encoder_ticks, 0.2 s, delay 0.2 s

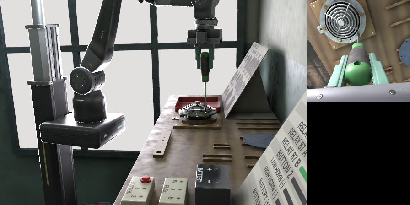R joints 4 33 62 0 84 -91, 605 -99 224, 1 0 -100, 100 -5 1, 31. Torso joints 424. Base. Camera 893 -1253 378, -38 90 -23, 92 38 -4
2089,2427,2752,2050,3009,1013,31,424,0,0,2048

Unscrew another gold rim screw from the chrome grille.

2087,2432,2750,2050,3008,435,21,424,0,0,2048
